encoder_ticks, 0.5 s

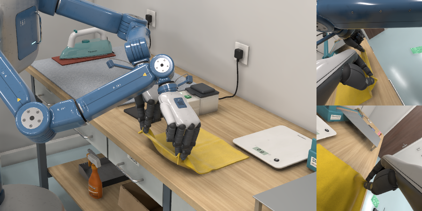R joints 48 28 -31 85 7 -104 56, 865 -390 75, -7 -10 -99, 72 -70 1, 0, tips 23 55 177, 24 77 178, 9 64 89, -15 61 79, -31 59 72. L joints 73 10 -81 90 55 -61 39, 712 -236 78, -6 -9 -99, -72 69 -2, 0, tips 19 -52 177, 23 -74 178, 9 -64 89, -14 -61 80, -31 -60 72. Torso joints 374. Camera 1086 -1849 861, -18 90 -39, 98 21 2
2596,2365,1692,3019,2126,867,2684,0,23,55,177,24,77,178,9,64,89,-15,61,79,-31,59,72,2873,2165,1131,3070,2669,1354,2495,0,19,-52,177,23,-74,178,9,-64,89,-14,-61,80,-31,-60,72,374

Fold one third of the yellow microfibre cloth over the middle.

2717,2235,1583,2766,2050,875,2651,0,25,85,165,29,48,165,9,64,89,-15,61,79,-31,59,72,2829,2225,1196,2964,2868,1439,2301,0,25,-85,164,29,-43,165,9,-63,89,-14,-61,79,-31,-60,72,374
